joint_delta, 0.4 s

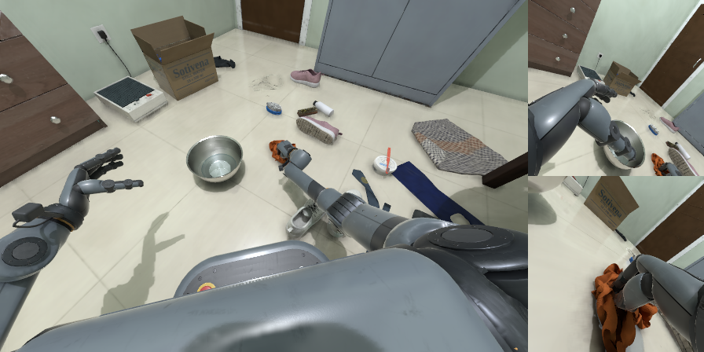R joints 29 14 -24 39 -8 -5 32, 718 -231 20, 37 -1 -93, 91 21 36, 0, tips 15 38 124, 24 50 125, 6 50 126, -13 47 121. L joints -40 46 21 130 -92 19 -144, 448 275 389, 55 -76 -35, -83 -55 -9, 96, tips 17 13 122, 29 -106 123, 6 -107 125, -18 -107 121. Torso joints 6. Camera 119 -14 749, 54 -11 -83, -20 -98 0

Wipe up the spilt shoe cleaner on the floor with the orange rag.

R449545476582518483512500t505529486i498482492m500489494r500501500 L501501499500499500501500
